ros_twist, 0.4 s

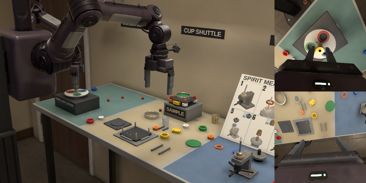R 362 -495 1120, 0 0 -100, 0 -100 0, 110. L 362 123 986, 0 0 -100, 67 74 0, 37. Base. Camera -482 -1312 1485, 64 71 -31, 74 -67 1

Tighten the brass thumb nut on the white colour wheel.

right_twist: {linear: {x: 0.000, y: 0.000, z: 0.000}, angular: {x: 0.00, y: 0.00, z: 0.00}}
right_gripper: {position: 0.110}
left_twist: {linear: {x: 0.000, y: -0.001, z: -0.001}, angular: {x: 0.00, y: 0.00, z: 0.06}}
left_gripper: {position: 0.000}
cmd_vel: {linear: {x: 0.000, y: 0.000}, angular: {z: 0.000}}
